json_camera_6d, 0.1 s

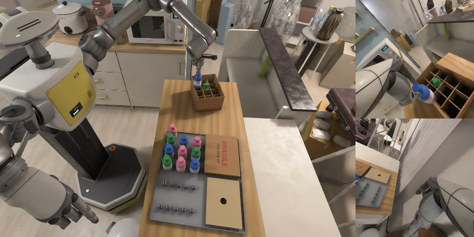R -237 202 440, 1 62 78, 88 38 -30, 71, tips 9 -10 133, 17 108 136, 6 47 81, -11 43 72. L 115 -259 1046, 0 63 78, -17 77 -62, 10, tips 15 -31 134, 16 -67 135, 7 -49 68, -11 -46 60. Base. Camera 900, 0 -62 -78
{"right": {"position": [-0.237, 0.202, 0.440], "rotation": [0.484, -0.688, 0.542, 0.875, 0.376, -0.304], "gripper": 0.071, "thumb": [0.009, -0.010, 0.133], "index": [0.017, 0.108, 0.136], "middle": [0.006, 0.047, 0.081], "ring": [-0.011, 0.043, 0.072]}, "left": {"position": [0.115, -0.259, 1.046], "rotation": [0.986, 0.129, -0.106, -0.167, 0.768, -0.618], "gripper": 0.010, "thumb": [0.015, -0.031, 0.134], "index": [0.016, -0.067, 0.135], "middle": [0.007, -0.049, 0.068], "ring": [-0.011, -0.046, 0.060]}, "base": [0.000, 0.000, 0.000]}

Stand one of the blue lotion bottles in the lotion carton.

{"right": {"position": [-0.237, 0.202, 0.440], "rotation": [0.484, -0.687, 0.542, 0.875, 0.376, -0.305], "gripper": 0.072, "thumb": [0.009, -0.010, 0.133], "index": [0.017, 0.112, 0.134], "middle": [0.006, 0.047, 0.081], "ring": [-0.011, 0.043, 0.072]}, "left": {"position": [0.123, -0.285, 1.066], "rotation": [0.986, 0.126, -0.108, -0.166, 0.772, -0.613], "gripper": 0.000, "thumb": [0.015, -0.046, 0.129], "index": [0.019, -0.052, 0.131], "middle": [0.007, -0.049, 0.068], "ring": [-0.011, -0.046, 0.061]}, "base": [0.000, 0.000, 0.000]}
